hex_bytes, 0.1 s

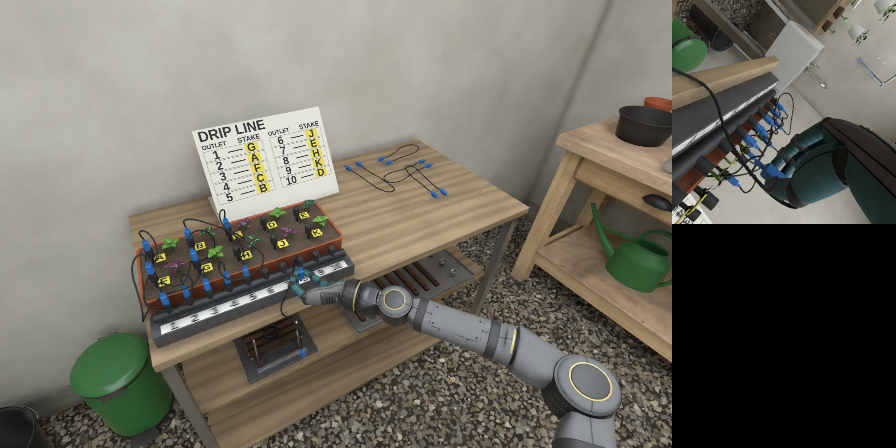R -73 579 537, -53 7 85, -85 0 -53, 8, tips 13 29 104, 18 50 105, 3 50 105. Base. Camera 1544, 0 63 78, 100 0 0

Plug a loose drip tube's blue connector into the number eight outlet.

800800800800800800FFF800800800800800800800800800800800800
